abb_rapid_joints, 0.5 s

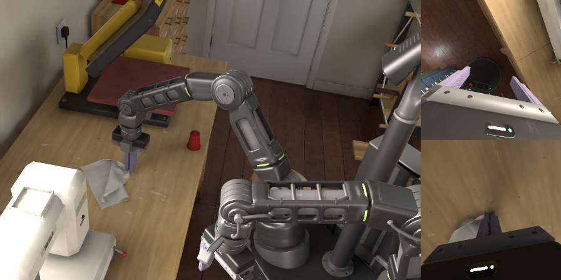R joints 69 16 6 90 -13 56 87, 263 -659 13, 0 -1 -100, -58 81 -1, 4. L joints -70 22 -32 93 -4 81 40, 389 -42 223, 0 0 -100, 0 -100 0, 110. Torso joints 533. Camera 857 376 1126, -52 -58 -63, -80 59 11
T_ROB_R: MoveAbsJ [68.5,16.0,6.1,90.3,-12.9,55.8,86.8], vmax, fine, tool0;
T_ROB_R: g_MoveTo 3.9;
T_ROB_L: MoveAbsJ [-70.0,21.9,-32.1,93.1,-4.2,80.8,39.7], vmax, fine, tool0;
T_ROB_L: g_MoveTo 110.0;
Set_torso [533.4];

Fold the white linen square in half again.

T_ROB_R: MoveAbsJ [67.4,15.9,6.1,88.4,-14.2,58.7,86.0], vmax, fine, tool0;
T_ROB_R: g_MoveTo 0.1;
T_ROB_L: MoveAbsJ [-70.0,21.8,-32.2,93.1,-4.2,80.8,39.7], vmax, fine, tool0;
